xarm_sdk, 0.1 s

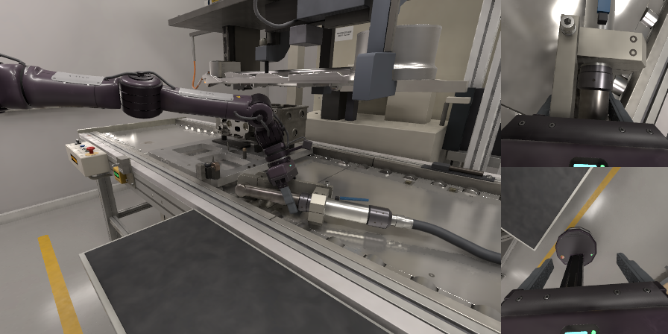R 342 -131 344, 0 0 -100, 0 -100 0, 110. L 740 335 27, 35 -29 -89, -36 -92 15, 69. Camera 631 -295 357, -2 94 -33, 100 2 -1
right.set_servo_cartesian([342.5, -130.9, 343.9, 179.9, 0.2, 0.1])
right.set_gripper_position(850)
left.set_servo_cartesian([739.6, 335.5, 27.4, 170.2, -25.1, -17.0])
left.set_gripper_position(533)

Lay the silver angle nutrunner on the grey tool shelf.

right.set_servo_cartesian([342.1, -131.2, 344.1, 179.9, 0.1, 0.1])
left.set_servo_cartesian([743.6, 335.1, 50.6, 171.5, -25.3, -17.7])
left.set_gripper_position(455)
